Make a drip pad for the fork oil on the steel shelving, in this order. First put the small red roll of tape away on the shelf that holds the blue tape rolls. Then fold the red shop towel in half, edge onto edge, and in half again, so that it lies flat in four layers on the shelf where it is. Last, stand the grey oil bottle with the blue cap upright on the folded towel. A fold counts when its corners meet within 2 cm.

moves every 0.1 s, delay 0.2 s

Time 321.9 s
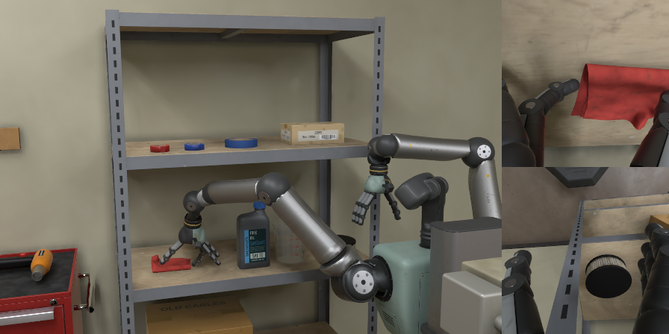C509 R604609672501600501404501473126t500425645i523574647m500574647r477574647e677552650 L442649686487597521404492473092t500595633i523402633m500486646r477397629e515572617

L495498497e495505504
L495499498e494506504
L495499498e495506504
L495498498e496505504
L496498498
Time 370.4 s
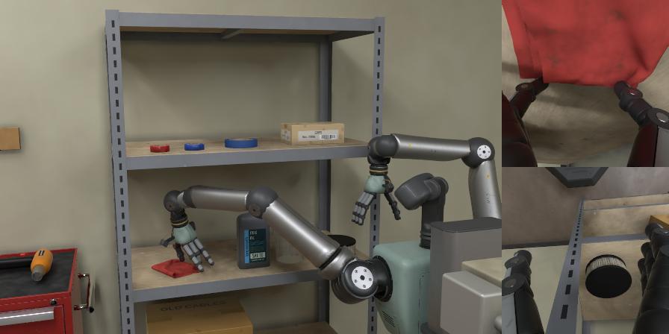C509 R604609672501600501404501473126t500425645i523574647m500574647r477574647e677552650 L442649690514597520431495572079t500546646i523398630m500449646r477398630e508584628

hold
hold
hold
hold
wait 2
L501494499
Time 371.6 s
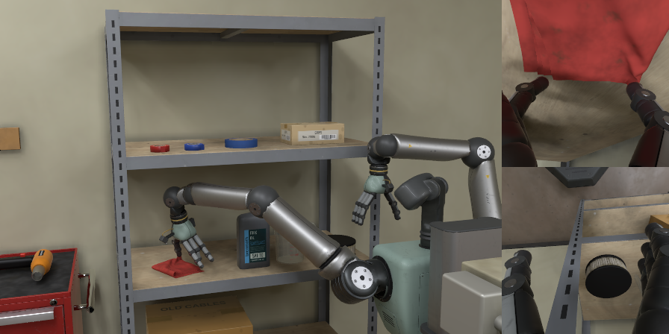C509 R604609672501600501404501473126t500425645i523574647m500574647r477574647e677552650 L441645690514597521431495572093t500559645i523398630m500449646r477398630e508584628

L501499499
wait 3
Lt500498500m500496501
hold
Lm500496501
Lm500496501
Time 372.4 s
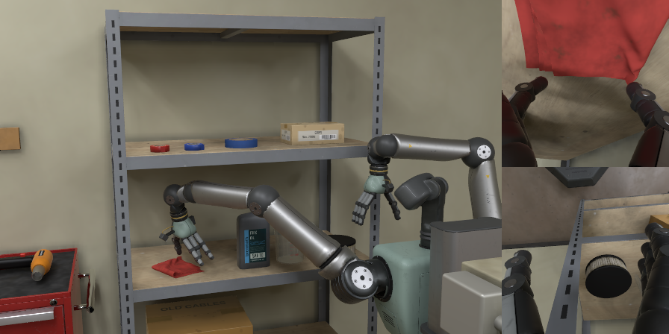C509 R604609672501600501404501473126t500425645i523574647m500574647r477574647e677552650 L442644690514597521431495572095t500558645i523398630m500445647r477398630e509583628

Lm500496501
Lm500496500
Lm500495500
Lm500495500
Lm500495500
Lm500495500
Lm500495500
Lm500495499
L501499500500499500500m500495499
L497500502499498500500
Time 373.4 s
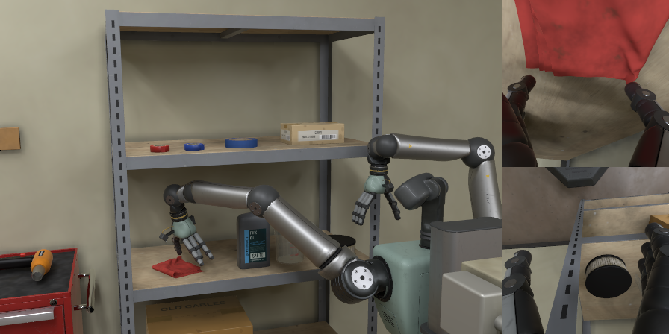C509 R604609672501600501404501473126t500425645i523574647m500574647r477574647e677552650 L442644690514597521431495572107t500557645i523398630m500432648r477398630e509583628

L494501503499497499500
L492503504500496499500
L493504504500496499500
L496506502499497500500
L500507500499499500500
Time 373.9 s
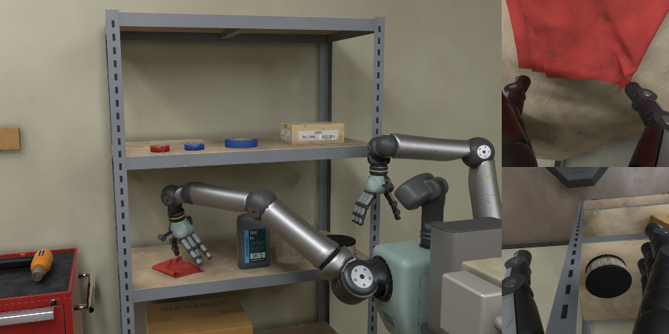C509 R604609672501600501404501473126t500425645i523574647m500574647r477574647e677552650 L439645692514597520428496569112t500557645i523398630m500428647r477398630e507587631

L502507499499500499500
L501507499
hold
hold
hold
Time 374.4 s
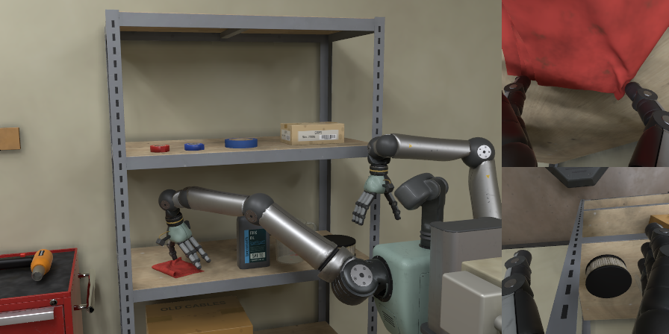C509 R604608672501600501404501473126t500425645i523574647m500574647r477574647e677552650 L437650692515597519426499568112t500557645i523398630m500427647r477398630e505591633

L502494499
L501491500
L499491502
L498494504
L499497502
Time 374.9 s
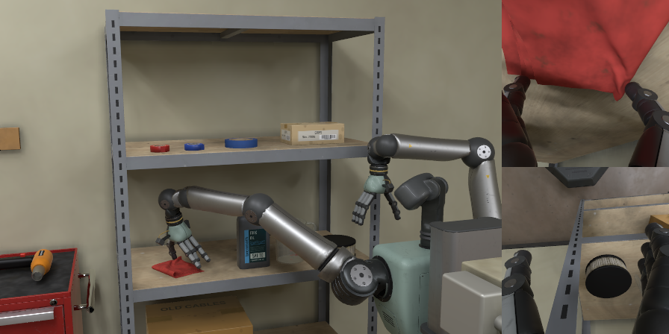C509 R604608672501600501404501473126t500425645i523574647m500574647r477574647e677552650 L437648692515597519426498568113t500557645i523398630m500427647r477398630e505592634

hold
hold
L502498499
Lt500508500
hold
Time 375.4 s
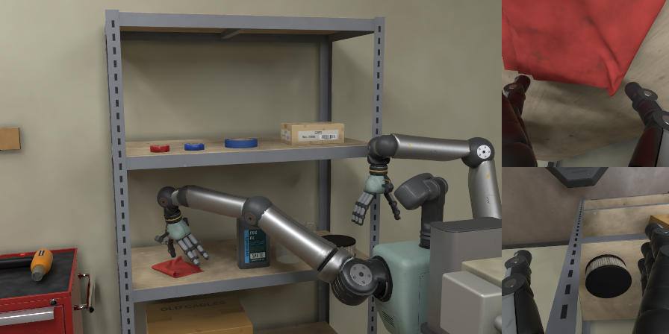C509 R604608672501600501404501473126t500425645i523574647m500574647r477574647e677552650 L436647693515597519426498568113t500557645i523398630m500427647r477398630e505593635

Lt500507500
hold
hold
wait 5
L501502499
L502505499
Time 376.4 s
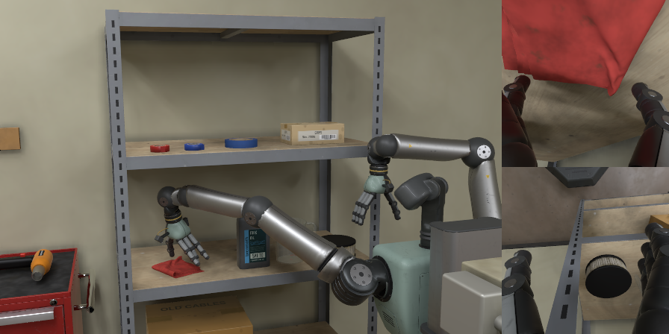C509 R604609672501600501404501473126t500425645i523574647m500574647r477574647e677552650 L436647694515597519426498568121t500566645i523398630m500427647r477398630e505593635

L502506499
L502505499
L502503499
hold
hold
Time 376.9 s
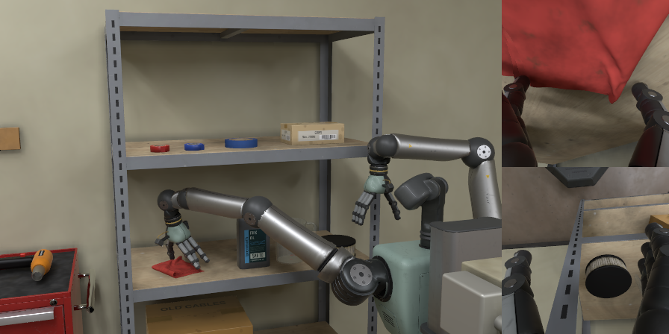C509 R604609672501600501404501473126t500425645i523574647m500574647r477574647e677552650 L436650694515597519426499568121t500566645i523398630m500427646r477398630e504593635

Lt500489501
Lt500484503
Lt500485502
Lt500487501
Lt500487500
Lt500487500
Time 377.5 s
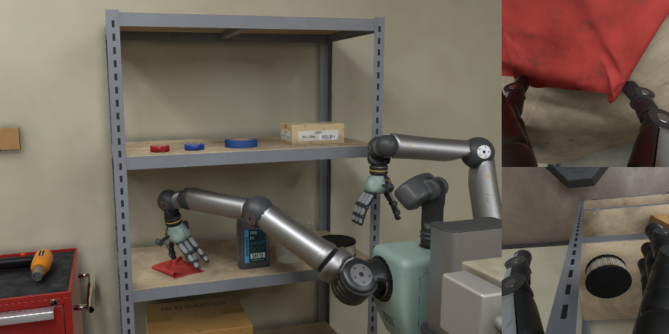C509 R604608672501600501404501473126t500425645i523574647m500574647r477574647e677552650 L436650694515597519426498568107t500552647i523398630m500427647r477398630e504593635

Lt500487499
Lt500489499
Lt500492498
Lt500495498
Lt500499497
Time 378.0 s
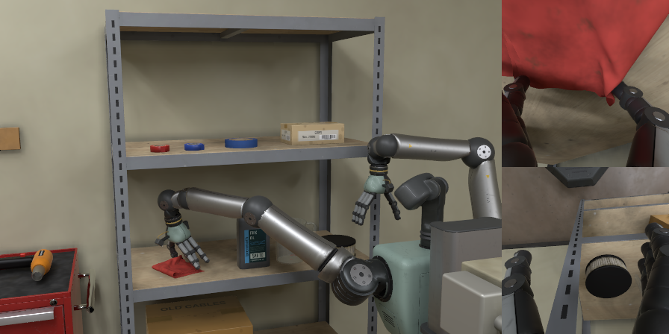C509 R604609672501600501404501473126t500425645i523574647m500574647r477574647e677552650 L436650694515597519426498568094t500539646i523398630m500427646r477398630e504593635

Lt500502497
Lt500500498
Lt500501500
Lt500501501
Lt500502502
L501498499501500501500
L502497499502500502500
L502497498503500503500
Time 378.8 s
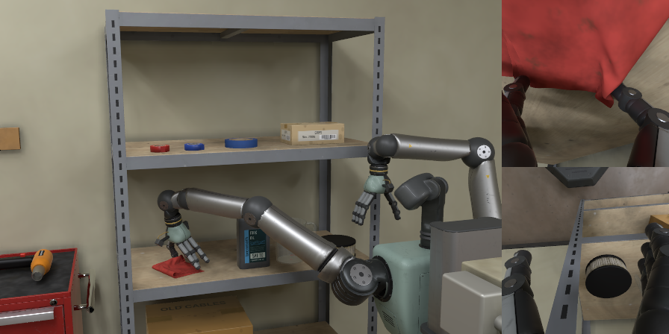C509 R604609672501600501404501473126t500425645i523574647m500574647r477574647e677552650 L436650694515597519426498568094t500539645i523398630m500427646r477398630e504593635

L502497499502500503500
L502497499502500503500
hold
hold
hold
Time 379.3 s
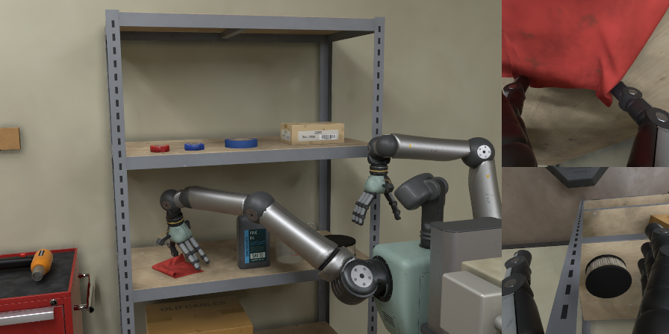C509 R604608672501600501404501473126t500425645i523574647m500574647r477574647e677552650 L436649693511597523427492568095t500539645i523398630m500427646r477398630e506589631

hold
hold
hold
L501500499
hold
hold
hold
Lt500485500
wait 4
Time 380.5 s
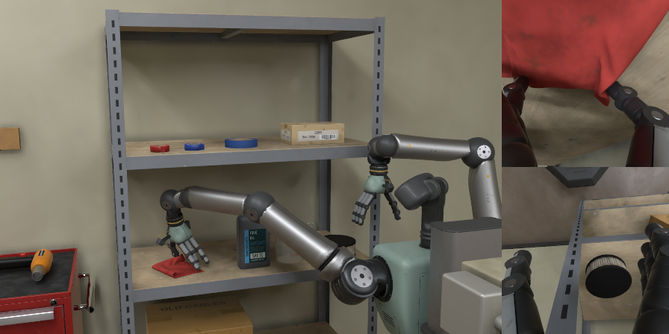C509 R604609672501600501404501473126t500425645i523574647m500574647r477574647e677552650 L436649693511597522427493567084t500529645i523398630m500427646r477398630e506589631

hold
hold
hold
Lt500493500
hold
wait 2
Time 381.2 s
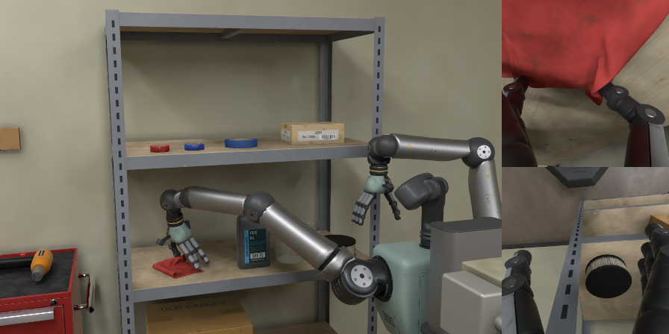C509 R604609672501600501404501473126t500425645i523574647m500574647r477574647e677552650 L436649693511597522427493567078t500522645i523398630m500427646r477398630e505589631

hold
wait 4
L501500500500500500500
L501501500499500499500
L500502500499500498500
L500502500499500498500
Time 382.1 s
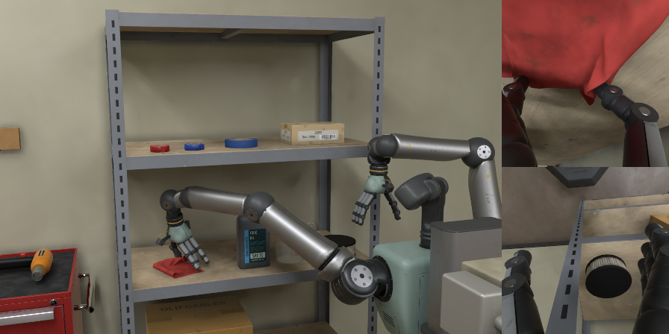C509 R604608672501600501404501473126t500425645i523574647m500574647r477574647e677552650 L436649693512597522426494567074t500518645i523398630m500427646r477398630e505590632

L501503499498500499500
L501503499498500499500
L501504499499500498500
L500505499499500498500t500499499
hold
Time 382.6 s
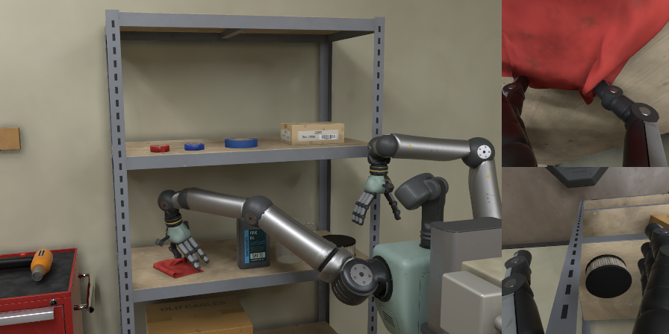C509 R604608672501600501404501473126t500425645i523574647m500574647r477574647e677552650 L436650694515597519426499568074t500518645i523398630m500427646r477398630e504594635

L501504499499500499500t500499499
L502504498t500499500
Lt500499501
Lt500499502
L501504498499500499500t500499502m500493497
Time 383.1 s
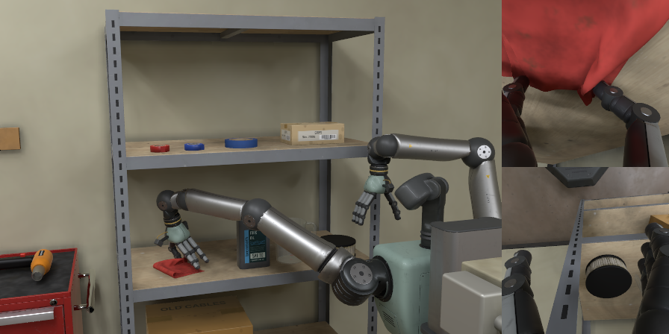C509 R604609672501600501404501473126t500425645i523574647m500574647r477574647e676552650 L436650694516597518427500568073t500517644i523398630m500427646r477398630e503595636

Lt500499502
Lm500494498
L502505498t500501501
hold
Lt500503500
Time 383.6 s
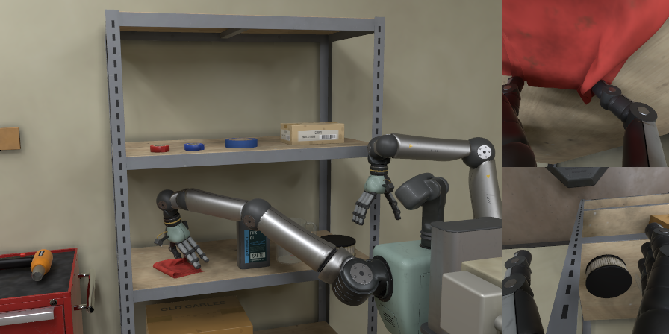C509 R604608672501600501404501473126t500425645i523574647m500574647r477574647e676552650 L436650694516597518427500568079t500517646i523398630m500420644r477398630e503596636

Lt500503499
Lt500503498
hold
Lt500501499
Lt500499501
Lt500497502
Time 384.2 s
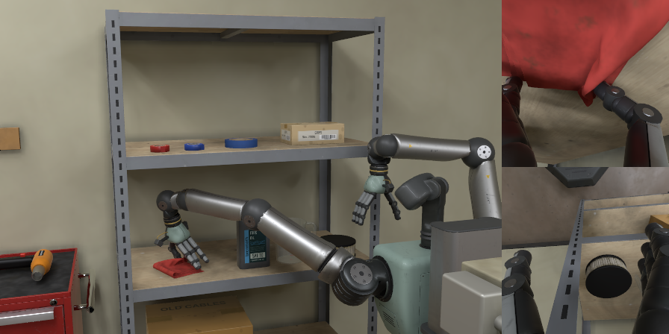C509 R604609672501600501404501473126t500425645i523574647m500574647r477574647e676552650 L436650694517597518427500568081t500518643i523398630m500419644r477398630e503596636

Lt500495503
Lt500494503
L501504498498500498500t500494502
L501505498497500497500
L502505499497500496500t500496499
L502505498497499496500t500499497
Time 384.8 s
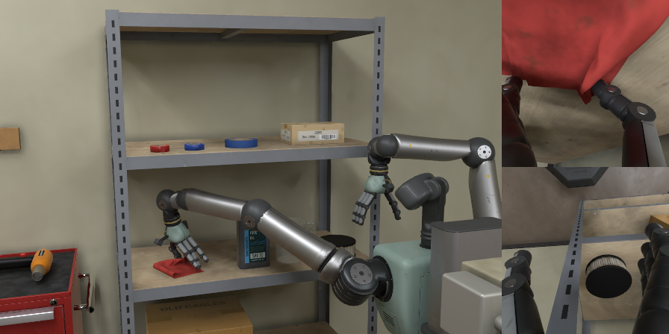C509 R604608671501600501404501473126t500425645i523574647m500574647r477574647e676552650 L436650694517597517427501568078t500515646i523398630m500419644r477398630e503598638

L502505498497499496500t500503496
L502504498497500496500t500508497
L502503497t500510497
Lt500511500
L502501498499500500500t500510503
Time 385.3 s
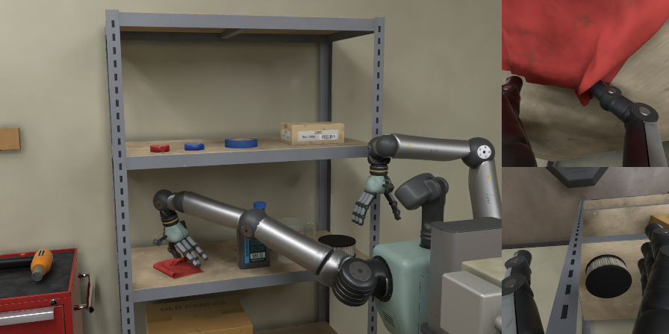C509 R604609672501600501404501473126t500425645i523574647m500574647r477574647e677552650 L436651694522597513427508568079t500516642i523398630m500419644r477398630e500607642

Lt500506506
Lt500501505
Lm500505502
Lm500507503
Lm500507502
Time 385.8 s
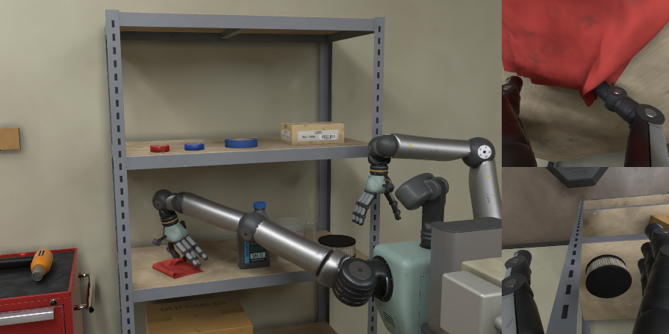C509 R604608671501600501404501473126t500425645i523574647m500574647r477574647e676552650 L436650693522597512427508568082t500520644i523398630m500420644r477398630e500608642

L503504499
hold
hold
hold
hold
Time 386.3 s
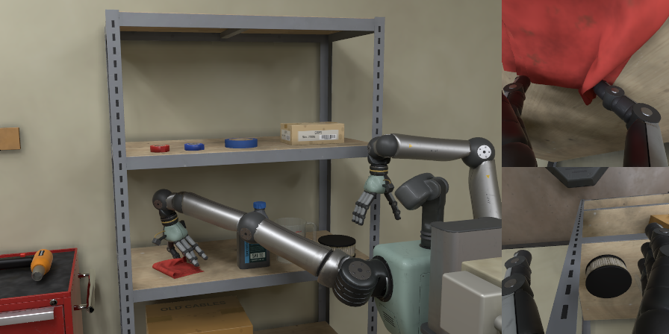C509 R604608671501600501404501473126t500425645i523574647m500574647r477574647e676552650 L436650694522597512427508568073t500518645i523398630m500427646r477398630e500608642

hold
Lt500503502
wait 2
L503504500500500500500
L503505499501500501500
L504505499502500502500e503479488
L504505499502500502500e503482488
L504505499502501501500e502488491
L503505499502501501500
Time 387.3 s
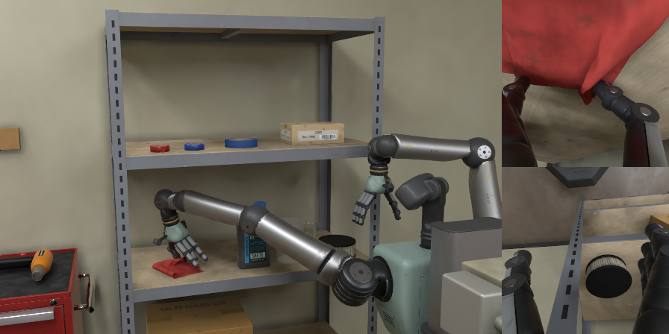C509 R604608671501600501404501473126t500425645i523574647m500574647r477574647e676553650 L436650693518597516426503567073t500518645i523398630m500427646r477398630e502599638

L503505500502500502500
L504505499502500502500
L504505499502500502500
hold
L502505500501501501500m500501501
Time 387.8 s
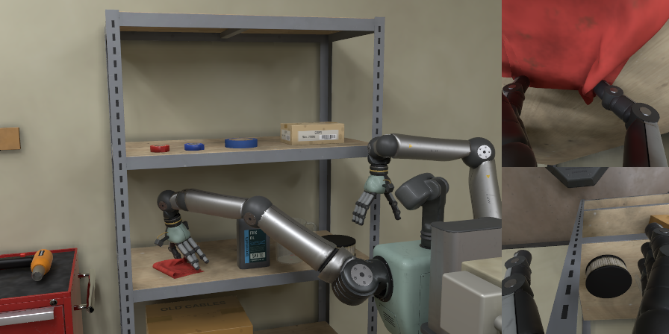C509 R604608671501600501404501473126t500425645i523574647m500574647r477574647e676552650 L436650693514597520426496567075t500519645i523398630m500427646r477398630e504592633

hold
L501505500500500500500
L501505500
hold
Lm500494498
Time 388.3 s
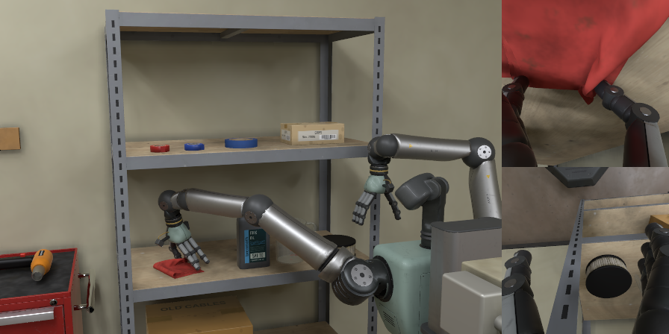C509 R604608672501600501404501473126t500425645i523574647m500574647r477574647e676552650 L436650693514597520427497568076t500519646i523398630m500426646r477398630e504592633

Lm500493497
Lm500493497
Lm500495498
hold
hold
hold
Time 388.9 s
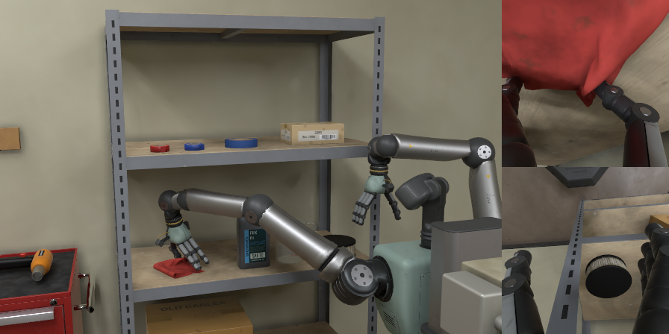C509 R604608671501600501404501473126t500425645i523574647m500574647r477574647e676552650 L436650693513597521427495568083t500519645i523398630m500418643r477398630e504591632

hold
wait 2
L502503499500500500500
L502502499501500501500
L502501499502500501500
L502500499502500502500
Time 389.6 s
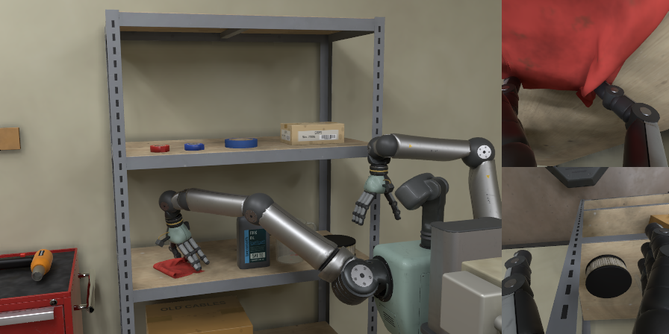C509 R604609672501600501404501473126t500425645i523574647m500574647r477574647e676552650 L436650693512597522427494568084t500519645i523398630m500418643r477398630e505590631

L502499499
L502498499502500502500
hold
hold
hold
